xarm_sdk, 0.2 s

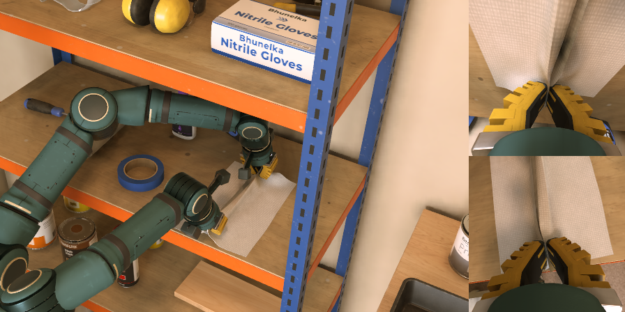R 367 519 984, 1 53 -85, 100 -3 0, 1. L 376 741 983, 1 31 -95, -100 3 0, 1. Camera 859 -380 2006, -35 70 -63, 88 47 4
right.set_servo_cartesian([366.9, 519.4, 984.5, -179.9, -32.2, 88.3])
right.set_gripper_position(14)
left.set_servo_cartesian([375.8, 740.7, 982.9, -179.9, 18.2, -91.7])
left.set_gripper_position(9)

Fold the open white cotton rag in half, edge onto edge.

right.set_servo_cartesian([366.5, 519.4, 986.9, -179.9, -32.1, 88.3])
right.set_gripper_position(17)
left.set_servo_cartesian([376.2, 741.0, 984.9, -180.0, 18.2, -91.7])
left.set_gripper_position(12)
